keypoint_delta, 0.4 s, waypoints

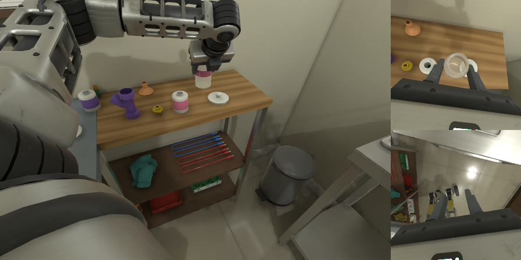R 470 124 20, 0 100 0, 73 0 -69, 42. L 27 249 552, -16 76 63, 97 0 24, 52. Base. Head 42 43. Camera 396, 0 68 73, 100 0 0

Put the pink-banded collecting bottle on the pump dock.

R501500498498498504498500504 L525477414447497500477496477 B500500500 E499500
